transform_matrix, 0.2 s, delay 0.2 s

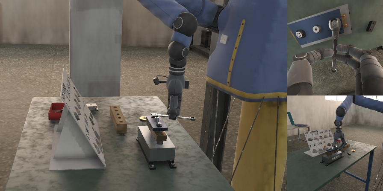R 551 221 139, -4 -6 -100, -51 -86 7, 6, tips 0 -16 159, 15 12 160, -15 12 160. Base. Camera 1184 1355 604, -39 -88 -29, -92 39 5
matrix: 0.860 -0.509 -0.036 0.551 -0.510 -0.858 -0.062 0.221 0.001 0.071 -0.997 0.139; gripper: 0.006; thumb: 0.000 -0.016 0.159; index: 0.015 0.012 0.160; middle: -0.015 0.012 0.160
base: 0.000 0.000 0.000

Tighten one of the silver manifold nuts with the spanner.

matrix: 0.655 -0.754 -0.049 0.566 -0.756 -0.653 -0.045 0.240 0.002 0.067 -0.998 0.140; gripper: 0.000; thumb: 0.000 -0.004 0.152; index: 0.015 0.003 0.155; middle: -0.015 0.002 0.154
